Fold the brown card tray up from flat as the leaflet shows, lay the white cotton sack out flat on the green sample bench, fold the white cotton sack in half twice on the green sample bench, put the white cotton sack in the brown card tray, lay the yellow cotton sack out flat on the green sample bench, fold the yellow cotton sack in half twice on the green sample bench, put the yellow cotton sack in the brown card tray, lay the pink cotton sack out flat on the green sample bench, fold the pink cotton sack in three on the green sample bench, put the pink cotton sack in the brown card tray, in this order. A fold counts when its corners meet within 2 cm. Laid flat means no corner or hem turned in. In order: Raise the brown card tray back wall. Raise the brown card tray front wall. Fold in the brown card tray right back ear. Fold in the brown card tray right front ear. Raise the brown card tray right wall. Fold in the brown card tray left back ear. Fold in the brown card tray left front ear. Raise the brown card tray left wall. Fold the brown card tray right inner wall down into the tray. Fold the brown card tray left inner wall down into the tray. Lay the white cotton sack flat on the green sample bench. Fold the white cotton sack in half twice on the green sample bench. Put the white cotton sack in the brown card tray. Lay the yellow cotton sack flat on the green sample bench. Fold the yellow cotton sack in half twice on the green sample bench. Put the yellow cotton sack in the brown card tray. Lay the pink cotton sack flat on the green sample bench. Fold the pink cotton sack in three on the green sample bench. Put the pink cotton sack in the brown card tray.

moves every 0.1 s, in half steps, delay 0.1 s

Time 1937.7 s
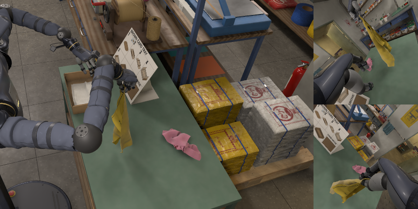C545 R489737505500600500576500566000t515541625i527549625m505548624r490543556l478542551e465701409 L440771567531593480423537552040t515480625i524426626m506426626r490460566l479461560e333727614

hold
hold
hold
hold
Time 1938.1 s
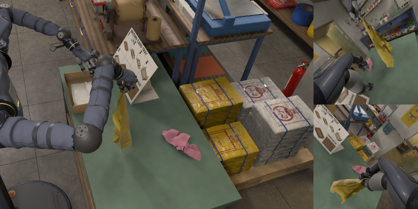C545 R489737505500600500576500566000t515541625i527549625m505548624r490543556l478542551e465701409 L440771567531593480423537552040t515480625i524426626m506426626r490460566l479461560e333727614

hold
hold
hold
hold
hold
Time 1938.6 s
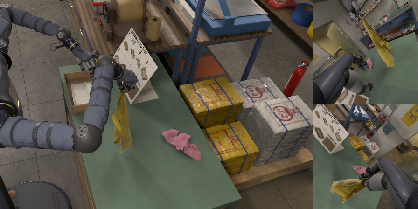C545 R489737505500600500576500566000t515541625i527549625m505548624r490543556l478542551e465701409 L440771567531593480423537552040t515480625i524426626m506426626r490460566l479461560e333727614

hold
hold
hold
hold
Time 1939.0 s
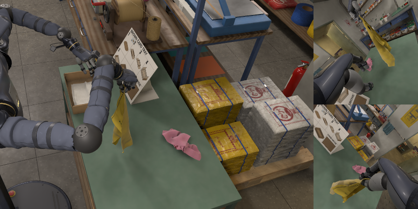C545 R489737505500600500576500566000t515541625i527549625m505548624r490543556l478542551e465701409 L440771567531593480423537552040t515480625i524426626m506426626r490460566l479461560e333727614

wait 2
L504500491494494505500t500501500i500499500m500499500
L508502480487488509500
L514504470478482514500
L518504464472478519500
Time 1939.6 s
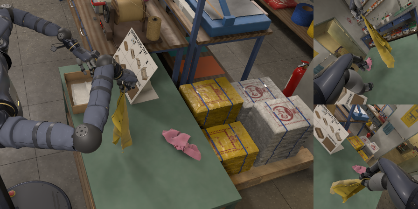C545 R489737505500600500576500566000t515541625i527549625m505548624r490543556l478542551e465701409 L441772565529593476419537546041t515481625i524425626m506425626r490460566l479461560e334728615

L518506460471476522500
L518506460471476522500
L518504460468474521500
L518506460468474521500
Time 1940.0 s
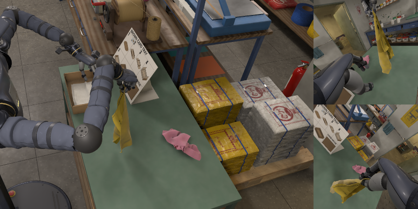C545 R489737505500600500576500565000t515541625i527549625m505548624r490543556l478542551e465701409 L445773556520590461408531524041t515481625i524425626m506425626r490460566l479461560e341730615

L517508458469474518500
L520508456468474516500
L527512452468474512500
L533514450467472506500
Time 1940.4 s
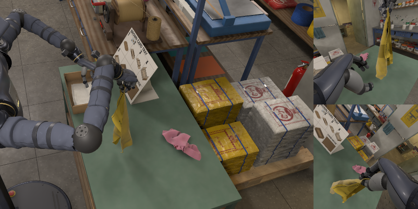C545 R489737505500600500576500566000t515541625i527549625m505548624r490543556l478542551e465701409 L448774548517582446402522502041t515481625i524425626m506425626r490460566l479461560e348733615

L535514446464472500500
L537516445463472498500
L539516444464470500500
L539516444464470500500e529608451
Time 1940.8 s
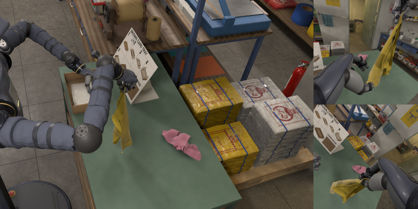C545 R489737505500600500576500566000t515541625i527549625m505548624r490543556l478542551e465701409 L457777534528565429404514475041t515481625i524425626m506425626r490460566l479461560e356747611

L539516444465470498500e525612438
L537516445468470498500e519610427
L529514456472476498500e514590430
L519510468479482499500
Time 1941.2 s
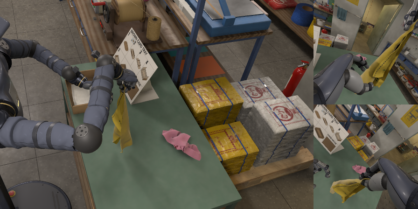C545 R489737505500600500576500565000t515541625i527549625m505548624r490543556l478542551e465701409 L466780522544545422412505453041t515481625i524425626m506425626r490460566l479461560e362770599

L510504484489490501500
hold
hold
hold
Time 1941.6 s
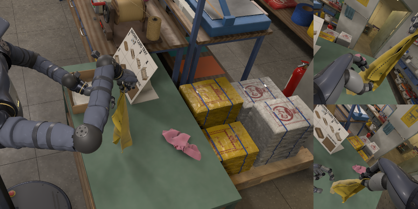C545 R489737505500600500576500566000t515541625i527549625m505548624r490543556l478542551e465701409 L469780517551538422416499445041t515481625i524425626m506425626r490460566l479461560e363779591

hold
L499500498
hold
hold
hold
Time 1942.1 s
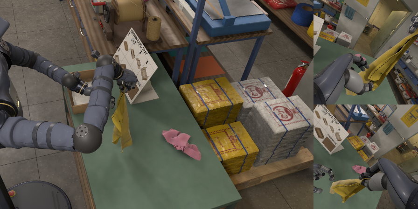C545 R489737505500600500576500566000t515541625i527549625m505548624r490543556l478542551e465701409 L468781517550538422416500445041t515481625i524425626m506425626r490460566l479461560e363779591

hold
hold
hold
hold
L500500500
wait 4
L505504493
L511508483
L519512475
L522514469
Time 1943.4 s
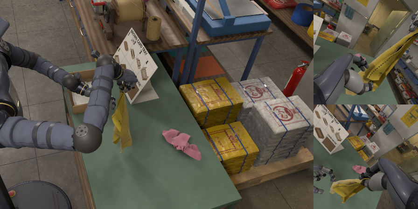C545 R489737505500600500576500566000t515541625i527549625m505548624r490543556l478542551e465701409 L470781516550538422416500445041t515481625i524425626m506425626r490460566l479461560e364780590

L525516465
L523516466
L520512474
L513510482e514508484
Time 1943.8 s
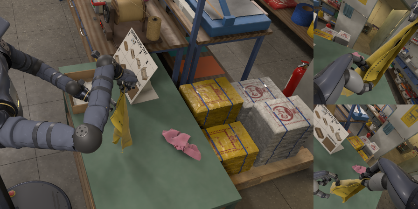C545 R489737505500600500576500565000t515541625i527549625m505548624r490543556l478542551e465701409 L474784509550538422416499446041t515481625i524425626m506425626r490460566l479461560e369785582

L506504490e508502494
Le502500499
hold
hold
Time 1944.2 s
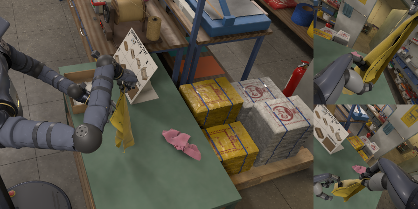C545 R489737505500600500576500566000t515541625i527549625m505548624r490543556l478542551e465701409 L477786506550538422416500445041t515481625i524425626m506425626r490460566l479461560e372786580

hold
hold
hold
hold
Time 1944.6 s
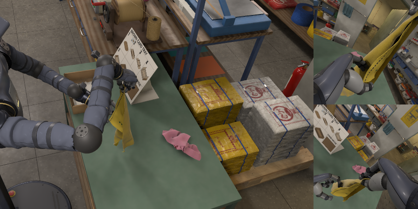C545 R489737505500600500576500566000t515541625i527549625m505548624r490543556l478542551e465701409 L477786506550538422416500445041t515481625i524425626m506425626r490460566l479461560e371786580

hold
hold
hold
hold
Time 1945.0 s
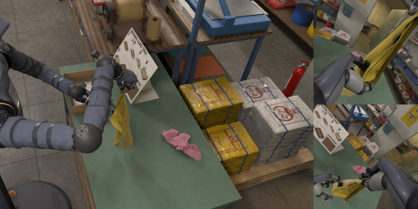C545 R489737505500600500576500566000t515541625i527549625m505548624r490543556l478542551e465701409 L477786506550538422416500445041t515481625i524425626m506425626r490460566l479461560e371786580

L500500500
hold
hold
hold
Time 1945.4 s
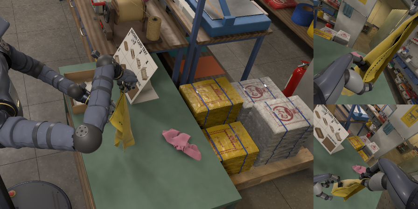C545 R489737505500600500576500565000t515541625i527549625m505548624r490543556l478542551e465701409 L477786506550538422416500445041t515481625i524425626m506425626r490460566l479461560e371786580

hold
hold
hold
hold
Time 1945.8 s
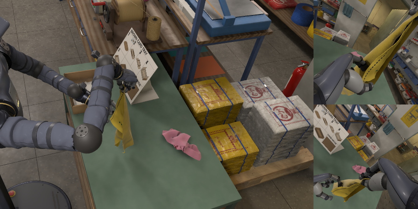C545 R489737505500600500576500566000t515541625i527549625m505548624r490543556l478542551e465701409 L477786506550538422416500445041t515481625i524425626m506425626r490460566l479461560e371786580

hold
hold
hold
hold
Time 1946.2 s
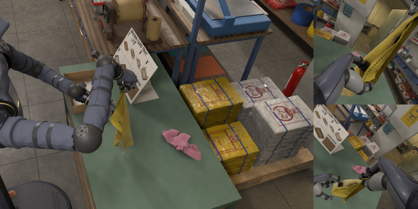C545 R489737505500600500576500566000t515541625i527549625m505548624r490543556l478542551e465701409 L477786506550538422416500445041t515481625i524425626m506425626r490460566l479461560e371786580

hold
hold
hold
hold
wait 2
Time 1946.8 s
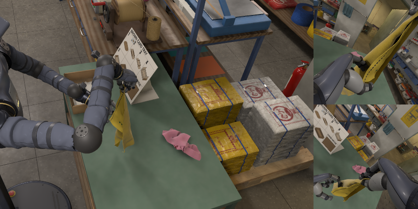C545 R489737505500600500576500566000t515541625i527549625m505548624r490543556l478542551e465701409 L477786506550538422416500445041t515481625i524425626m506425626r490460566l479461560e371786580

hold
hold
L502498499t500497500i500503500m500503500
L504494498t500494500i500506500m500505500
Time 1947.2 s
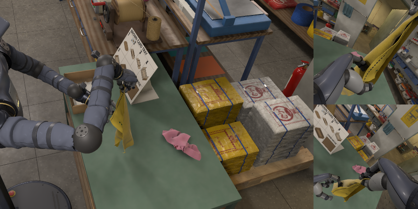C545 R489737505500600500576500566000t515541625i527549625m505548624r490543556l478542551e465701409 L477786506550538422416500445041t515481625i524425626m506425626r490460566l479461560e371786580

L504496498i500506500m500505500
Lt500495500i500506500m500506500
L500500500t500495500i500506500m500505500
Lt500495500i500506500m500506500
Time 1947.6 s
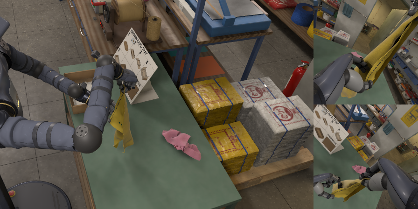C545 R489737505500600500576500566000t515541625i527549625m505548624r490543556l478542551e465701409 L477786506550538422416500445028t515475625i524432626m506432626r490460566l479461560e372786580

Lt500495500i500506500m500506500
Lt500495500i500506500m500506500
Lt500495500i500506500m500506500
Lt500495500i500506500m500506500
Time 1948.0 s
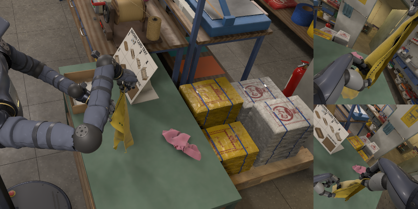C545 R489737505500600500576500566000t515541625i527549625m505548624r490543556l478542551e465701409 L477785506550538422416500445014t515469625i524440626m506439626r490460566l479461560e372786580

Lt500495500i500507500m500506500
Lt500495500i500507500m500506500
Lt500495500i499507499m500506500
L496496505502500499500t500495499i499507498m500506499
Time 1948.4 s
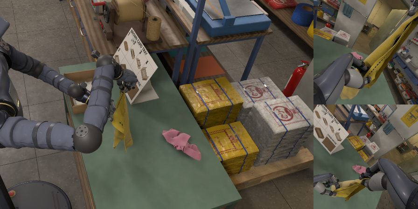C545 R489737505500600500576500566000t515541625i527549625m505548624r490543556l478542551e465701409 L477785506550538422416500445000t515463625i524448626m506446626r490460566l479461560e372786580

L489490514505502502500t500494500m500506500
L478482527510506506500t500493499m500505499
L468474539516508510500t501489497i498505498m500505497r500500499
L468472543517508511500t502480492i497510496m499510493r500500497l500500498
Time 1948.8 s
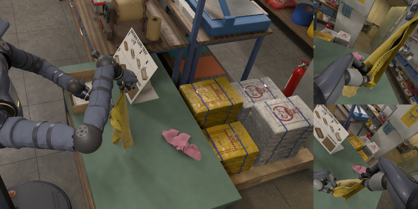C545 R489737505500600500576500566000t515541625i527549625m505548624r490543556l478542551e465701409 L474783510547543423415500448000t515462626i525450626m507449627r490460566l479461560e372782585

L475478535513506509500t503473488i495513494m498514491l501500497e500444552
L484486522510504506500m498514492r500500497e499460534
L493492508r500500497l501499497e499482516
Li499514494r500500497e500496504
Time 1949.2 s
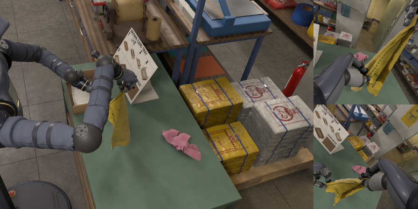C545 R489737505500600500576500566000t515541625i527549625m505548624r490543556l478542551e465701409 L469779517542553426413500451000t513460625i520450625m506450626r490460563l479461557e371771595

Lr500500497l500500498
Lr500499497l500500498
Ll500500498
Lr500499498l500499498
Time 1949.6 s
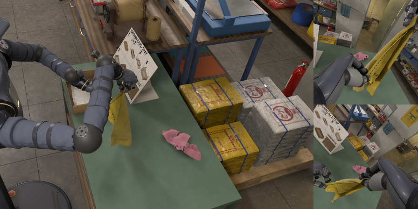C545 R489737505500600500576500565000t515541625i527549625m505548624r490543556l478542551e465701409 L469779517542553426413500451000t513461625i518450625m506450626r490460559l479460554e371771596

Lr500499498l500499498
hold
Lr500499499l500499499
Lr499499499
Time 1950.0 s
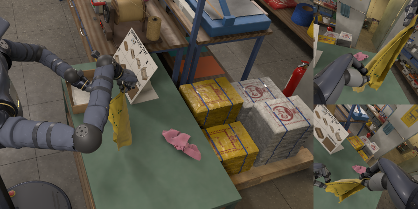C545 R489737505500600500576500566000t515541625i527549625m505548624r490543556l478542551e465701409 L469779517542553426413500451000t513461625i518450625m506450626r490459557l478459552e371771596

hold
Lr499499499
hold
hold
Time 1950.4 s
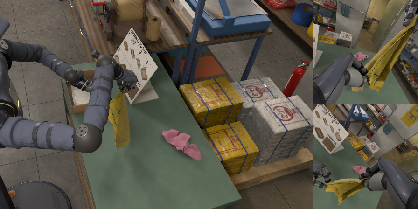C545 R489737505500600500576500566000t515541625i527549625m505548624r490543556l478542551e465701409 L469779517542553426413500451000t513461625i518450625m506450626r490458556l478459551e371771596

hold
hold
hold
hold
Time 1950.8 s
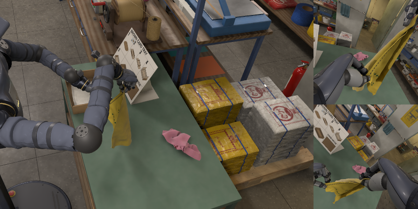C545 R489737505500600500576500566000t515541625i527549625m505548624r490543556l478542551e465701409 L469779517542553426413500451000t513461625i518450625m506450626r489457556l478459551e371771596

hold
hold
hold
hold
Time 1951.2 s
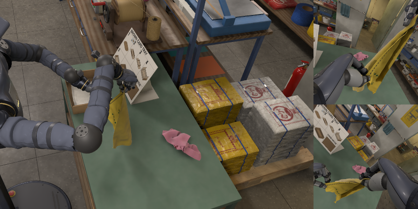C545 R489737505500600500576500566000t515541625i527549625m505548624r490543556l478542551e465701409 L469779517542553426413500451000t513461625i518450625m506450626r489457556l478459551e371771596

hold
hold
hold
hold
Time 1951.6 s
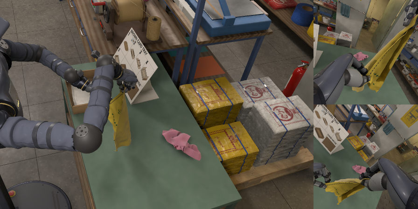C545 R489737505500600500576500566000t515541625i527549625m505548624r490543556l478542551e465701409 L469779517542553426413500451000t513461625i518450625m506450626r489457556l478459551e371771596

hold
hold
hold
R493498495500502500500 L494488505506504504500
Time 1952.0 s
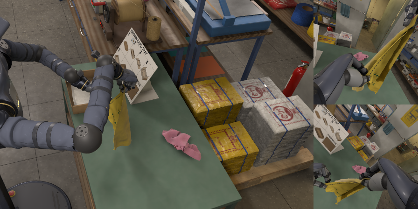C545 R489737505500600500576500566000t515541625i527549625m505548624r490543556l478542551e465701409 L469779517542553426413500451000t513461625i518450625m506450626r489457556l478459551e371771596

R486498487498504501500 L488472513513506509500
R480498479497506504500 L483456520523508515500
R474498471497508504500 L480446522530512519500
R473496469497508504500 L476442523533514521500
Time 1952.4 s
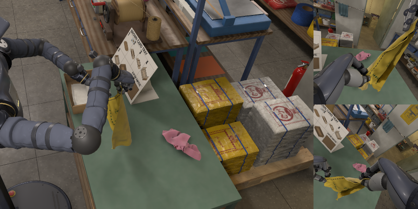C545 R486737503499600499577502563000t515541625i527549625m505548624r490543556l478542551e465701407 L467774519536563431411499454000t513461625i518450625m506450626r489457556l478459551e374763600

R473496469497508504500 L476442523533514521500
R473498469497508504500 L477440521532514519500
R472498472497508504500 L478440518532514519500
R476498474497506504500 L481440512534514519500
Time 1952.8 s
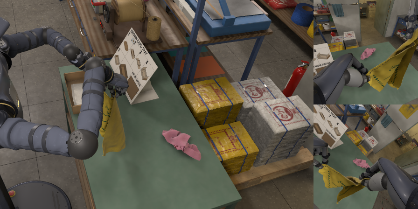C545 R479736495496600498581505558000t515541625i527549625m505548624r490543556l478542551e463700402 L460761526517584448407496464000t513461625i518450625m506450626r489457556l478459551e382746604

R478500475497504504500 L484440508535514516500
R478500475497504504500 L485442505536514513500e543424487
R478500475498506505500 L482442505534516514500e540424482
R477500476 L482440505534516514500
